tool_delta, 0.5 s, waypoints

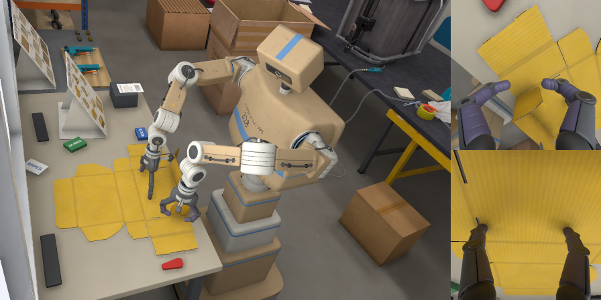R -75 1127 1111, -8 100 -4, 35 -1 -94, 126, tips 0 -76 146, 0 75 146. L 59 1075 910, -8 100 -2, -98 -7 17, 49, tips 0 33 131, 0 -32 131. Base. Camera 1942, 13 62 77, 98 -21 0

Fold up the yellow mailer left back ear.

R504498516501501499492t500503501i500492504 L532532508493502542491t500495498i500508497 B500500500
